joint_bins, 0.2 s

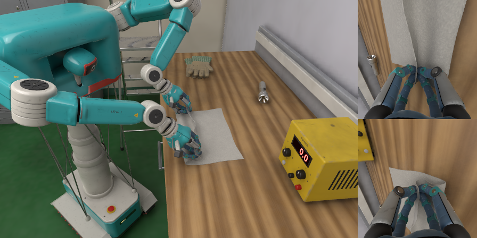R joints 87 16 -90 61 75 -35 -107, 612 79 847, 45 46 -77, -88 11 -45, 7, tips 0 -9 123, 11 0 125, 0 11 125, -8 0 123. L joints 107 40 -124 122 -119 77 21, 437 255 847, 45 46 -77, 12 -88 -46, 6, tips 0 9 123, 11 0 124, 0 -10 124, -9 0 123. Torso joints 402. Camera 935 -406 1413, -51 62 -60, 77 64 0

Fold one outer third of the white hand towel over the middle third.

129 128 129 127 129 127 127 31 128 124 128 132 128 127 128 132 127 124 128 128 129 128 129 129 129 129 128 35 128 132 128 131 128 127 128 124 128 123 128 128 128
